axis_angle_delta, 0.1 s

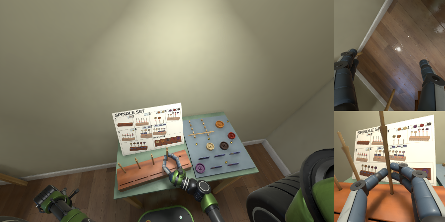R 403 -61 925, 95 32 3, 32 -95 -2, 3, tips 0 -10 145, 12 9 147, -12 10 146. L 322 558 681, 30 29 -91, -71 -57 -42, 126, tips 0 75 145, 12 -74 147, -12 -74 147. Base. Head -9 49. Camera 108 -11 1657, 65 -10 -75, -15 -99 0

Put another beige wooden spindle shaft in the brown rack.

right position: 0.0 0.1 -0.7; rotation: 0.21 0.93 -0.30 0.1; gripper: 0.0; thumb: 0.0 0.8 -0.3; index: 0.0 -0.9 -0.4; middle: 0.0 -0.7 -0.3
base: 0.0 0.0 0.0
